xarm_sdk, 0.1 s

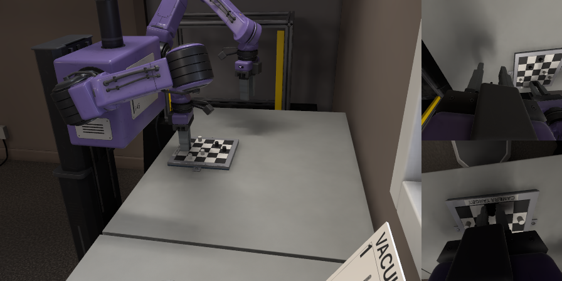R 226 57 876, 1 0 -100, -10 100 0, 20. L 399 244 995, 0 0 -100, -27 -96 0, 36. Base. Camera 601 -1015 1423, -24 87 -43, 97 24 -4
right.set_servo_cartesian([225.8, 56.7, 876.5, 179.9, 0.4, -174.5])
right.set_gripper_position(177)
left.set_servo_cartesian([398.9, 243.8, 994.8, 179.9, 0.1, -15.7])
left.set_gripper_position(329)
base.move(0.0, 0.0, 0.0)

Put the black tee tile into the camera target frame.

right.set_servo_cartesian([225.9, 56.7, 878.3, 179.9, 0.4, -174.5])
right.set_gripper_position(240)
left.set_servo_cartesian([399.0, 243.7, 994.8, 179.9, 0.1, -15.7])
base.move(-0.2, 0.0, 0.0)
